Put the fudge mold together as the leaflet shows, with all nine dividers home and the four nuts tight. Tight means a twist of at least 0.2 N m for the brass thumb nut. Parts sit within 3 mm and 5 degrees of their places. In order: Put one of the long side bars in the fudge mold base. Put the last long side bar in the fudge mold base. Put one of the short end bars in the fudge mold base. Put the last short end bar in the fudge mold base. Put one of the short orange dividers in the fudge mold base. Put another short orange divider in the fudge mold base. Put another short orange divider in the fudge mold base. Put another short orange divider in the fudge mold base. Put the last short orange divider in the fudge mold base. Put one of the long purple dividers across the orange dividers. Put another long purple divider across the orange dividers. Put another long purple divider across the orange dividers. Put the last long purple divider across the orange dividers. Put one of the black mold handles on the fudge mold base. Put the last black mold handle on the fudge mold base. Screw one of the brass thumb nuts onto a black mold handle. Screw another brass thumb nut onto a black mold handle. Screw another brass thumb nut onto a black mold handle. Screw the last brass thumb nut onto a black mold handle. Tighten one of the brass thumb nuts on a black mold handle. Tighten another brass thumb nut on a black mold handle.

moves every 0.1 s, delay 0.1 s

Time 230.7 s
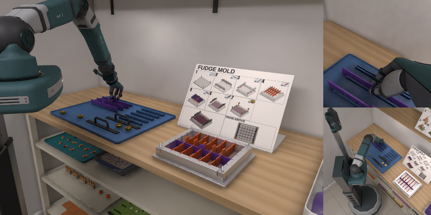C519 R431606593469594513565511575001t515540625i525554626m506557626e418487507

Rt501514494i498494497m500491496
R499499499i498493497
R499494499t501511496
R499488500
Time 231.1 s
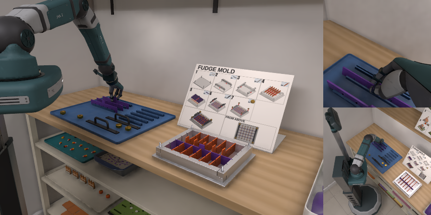C519 R431605593469594512565511575000t515542624i524555626m507555626e418486507

R500481500m499494497
R501479499
R506479495500499499500
R513482489500499497500
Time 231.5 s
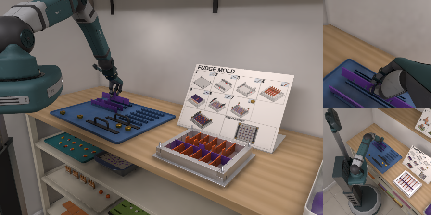C519 R432598592470594513565511576000t515541624i524554625m507555625e417480505

R525481479500498495500
R535480471500497493500
R540480466500497491500
R541482465500497491500
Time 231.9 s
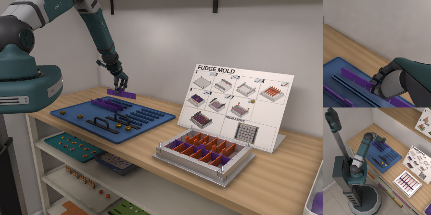C519 R446590582479597512563504578000t515541624i524554625m507555625e423470498

R541483465499498491500
R542483465498498491500
R542483463498498491500
R542483462498498490500
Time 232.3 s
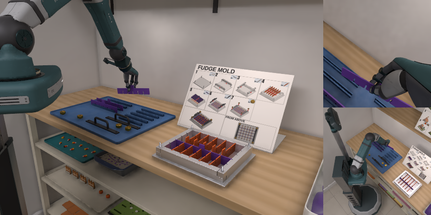C519 R463582567491599511560497580000t515541624i524554625m507555625e429461489

R541483461498498490500
R540483460497498490500
R539484459496498490500
R538486458496498490500
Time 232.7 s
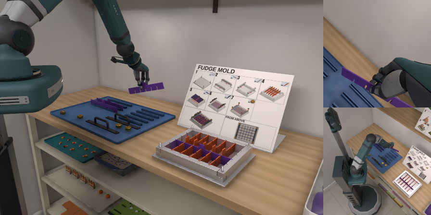C519 R480576551506600507557491582000t515541624i524554625m507555625e434454480

R536490456496499490500
R534492454495499489500
R532493452494498489500
R530494450494498489500
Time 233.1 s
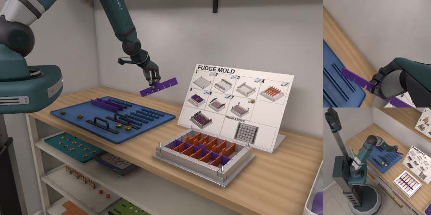C519 R494572532521598501553488584000t515541624i524554625m507555625e438449470

R528498449493499489500
R526500449493499490500
R524502448492499490500
R523503446492499490500
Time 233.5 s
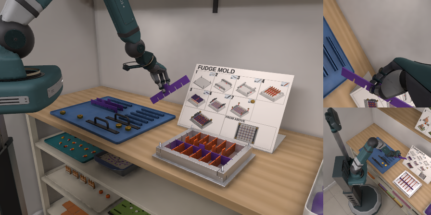C519 R505571511535593492550489586000t515541624i524554625m507555625e441447462

R521504445491500490500
R519504444491500490500
R518505446491500490500
R516506449491501491500
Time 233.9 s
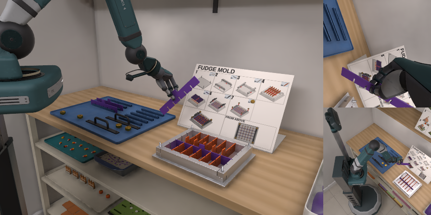C519 R513573489548585481548492587000t515541624i524554625m507555625e446447455

R515506452491501493500
R514506458491501494500
R509509471494501496500
R505510484497500497500
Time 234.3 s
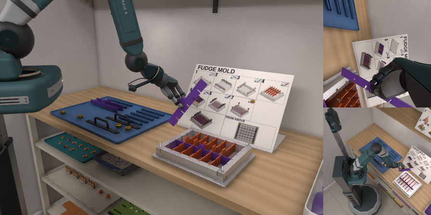C519 R518575472555578471549498587000t515541624i524554625m507555625e451449450

R502507493
R501502497499500500500
hold
hold
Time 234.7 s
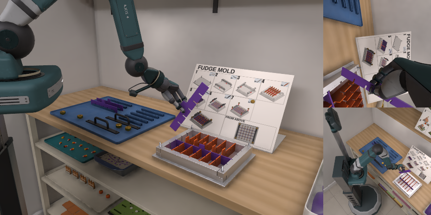C519 R519577470556577470549498587000t515541624i524554625m507555625e453450450

R498509500500499495500
R497518499500498492500
R502519497499499494500
R509513494499501497500
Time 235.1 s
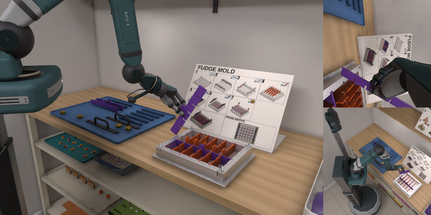C519 R519582470562573471547495588000t515541624i524554625m507555625e458456452

R513508492500502499500
R515508491500503500500
R515508491500503500500
R513509490500503499500t502512496m499495498
